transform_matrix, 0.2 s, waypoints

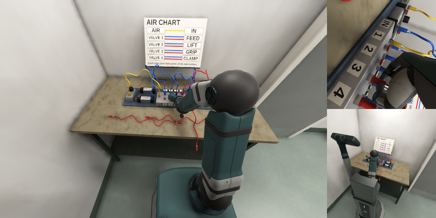R 628 66 925, 77 -46 -44, 50 87 -3, 0, tips 17 36 106, 19 57 108, 6 45 62. Base. Head 0 49. Camera 18 172 1473, 66 0 -75, -1 -100 0
matrix: -0.395 0.499 0.771 0.628 0.195 0.866 -0.461 0.066 -0.898 -0.032 -0.439 0.925; gripper: 0.000; thumb: 0.017 0.036 0.106; index: 0.019 0.057 0.108; middle: 0.006 0.045 0.062
base: 0.000 0.000 0.000
head: -0.007 0.849

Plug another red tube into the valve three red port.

matrix: -0.388 0.506 0.771 0.628 0.194 0.862 -0.468 0.065 -0.901 -0.032 -0.432 0.926; thumb: 0.020 0.057 0.092; index: 0.023 0.036 0.092
base: 0.000 0.000 0.001
head: -0.008 0.849
